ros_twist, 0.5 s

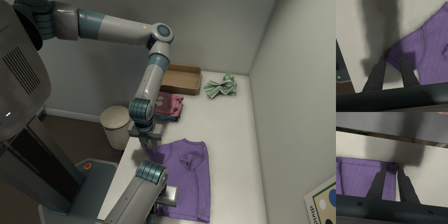R 551 -122 30, 5 0 -100, -100 1 -5, 28. L 456 103 29, 5 0 -100, 100 -1 5, 32. Base. Camera 624 -321 772, -13 66 -74, 98 19 -1

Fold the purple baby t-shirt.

right_twist: {linear: {x: 0.001, y: -0.001, z: -0.011}, angular: {x: 0.00, y: 0.00, z: 0.00}}
right_gripper: {position: 0.028}
left_twist: {linear: {x: -0.003, y: 0.000, z: -0.009}, angular: {x: 0.00, y: 0.00, z: 0.00}}
left_gripper: {position: 0.032}
cmd_vel: {linear: {x: 0.000, y: 0.000}, angular: {z: 0.000}}
